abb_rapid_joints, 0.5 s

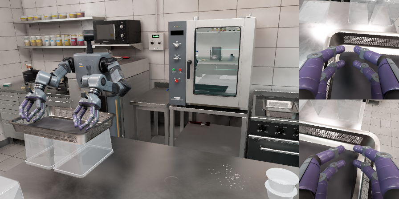R joints 72 -12 -60 49 27 -69 130, 889 182 250, 65 15 -74, 24 -97 1, 21, tips 22 -20 176, 22 20 176, -22 20 176, -22 -20 176. L joints 56 42 -26 65 46 -69 94, 891 560 251, 67 4 -74, 6 -100 0, 21, tips 22 20 176, 22 -20 176, -22 -20 176, -22 20 176. Torso joints 730. Camera 1787 1348 705, -88 -40 -27, -41 91 -3
T_ROB_R: MoveAbsJ [72.1,-12.2,-60.0,48.5,27.2,-68.8,130.5], vmax, fine, tool0;
T_ROB_R: g_MoveTo 21.0;
T_ROB_R: Set_thumb [22.1,-20.1,175.6];
T_ROB_R: Set_index [22.1,20.2,175.6];
T_ROB_R: Set_middle [-22.1,19.9,176.2];
T_ROB_R: Set_ring [-22.1,-20.2,175.9];
T_ROB_L: MoveAbsJ [56.4,42.4,-26.1,64.7,46.0,-68.5,93.6], vmax, fine, tool0;
T_ROB_L: g_MoveTo 20.8;
T_ROB_L: Set_thumb [22.1,20.1,175.7];
T_ROB_L: Set_index [22.1,-19.9,175.6];
T_ROB_L: Set_middle [-22.1,-20.1,176.1];
T_ROB_L: Set_ring [-22.1,20.0,175.8];
Set_torso [730.4];

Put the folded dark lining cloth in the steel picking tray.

T_ROB_R: MoveAbsJ [73.5,-12.3,-58.7,49.7,27.6,-71.2,130.0], vmax, fine, tool0;
T_ROB_R: g_MoveTo 26.8;
T_ROB_R: Set_thumb [22.1,-23.4,175.6];
T_ROB_R: Set_index [22.1,22.6,175.6];
T_ROB_R: Set_middle [-22.1,23.1,176.2];
T_ROB_R: Set_ring [-22.1,-23.3,175.9];
T_ROB_L: MoveAbsJ [58.1,42.6,-25.7,65.4,46.0,-71.0,93.7], vmax, fine, tool0;
T_ROB_L: g_MoveTo 26.6;
T_ROB_L: Set_thumb [22.1,23.4,175.7];
T_ROB_L: Set_index [22.1,-23.1,175.7];
T_ROB_L: Set_middle [-22.1,-22.3,176.1];
T_ROB_L: Set_ring [-22.1,23.2,175.9];
